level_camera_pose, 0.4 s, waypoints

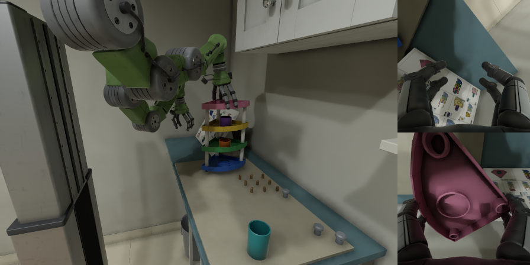R 120 142 919, 18 98 7, -29 -1 96, 126, tips 19 -81 141, 18 82 141, -18 82 141, -18 -81 141. L -91 310 1129, 11 98 17, -84 0 55, 66, tips 18 41 147, 18 -41 147, -18 -41 147, -18 41 147. Base. Camera 478, 0 29 96, 100 0 0
R530536480518598507471499596126t500500500i500500500m500500500r500500500 L477578532511598517416500555066t500500500i500500500m500500500r500500500 B500500500

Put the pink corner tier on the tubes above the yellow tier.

R530536480518598506471500596126t500498499i500502498m500502498r500499499
